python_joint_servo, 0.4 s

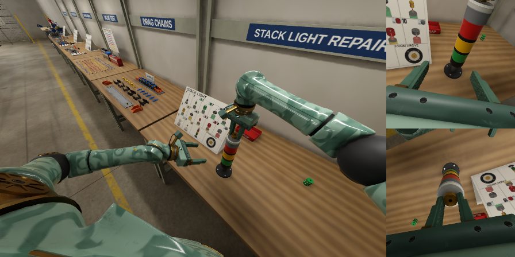R joints 84 -1 -79 61 118 -119 -52, 510 20 290, 1 -1 -100, 46 89 -1, 27. L joints 21 56 -52 116 45 -21 15, 440 148 183, 62 -66 -43, -73 -69 0, 84. Torso joints 506. Base. Camera 100 32 669, 67 29 -68, 40 -92 0
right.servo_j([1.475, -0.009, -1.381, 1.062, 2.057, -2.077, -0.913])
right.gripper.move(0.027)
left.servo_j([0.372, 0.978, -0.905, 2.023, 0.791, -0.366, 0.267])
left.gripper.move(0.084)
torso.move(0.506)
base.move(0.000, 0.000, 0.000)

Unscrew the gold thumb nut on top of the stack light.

right.servo_j([1.398, -0.033, -1.239, 1.063, 1.997, -2.206, -1.777])
right.gripper.move(0.001)
left.servo_j([0.369, 0.980, -0.904, 2.025, 0.790, -0.364, 0.267])
